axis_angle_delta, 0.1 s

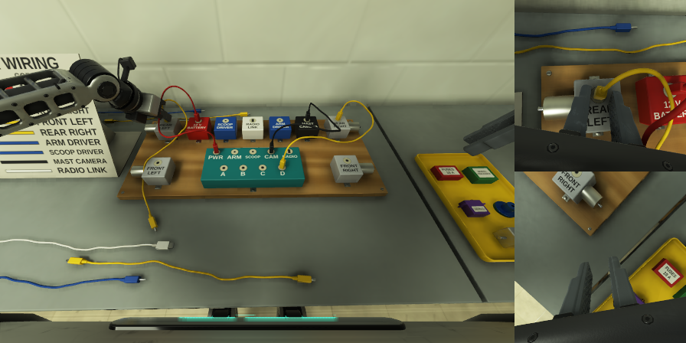R 363 -395 202, 16 26 -95, 84 -54 0, 21. L 595 286 83, 56 -14 -82, -25 -97 0, 22. Base. Head 0 53. Camera 114 0 449, 60 0 -80, 0 -100 0

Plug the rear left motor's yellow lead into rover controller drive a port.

right position: 0.0 0.0 0.0
left position: -0.1 0.1 0.2; rotation: 0.76 -0.64 0.10 0.1
base: 0.0 0.0 0.0
head: 0.0 -0.1
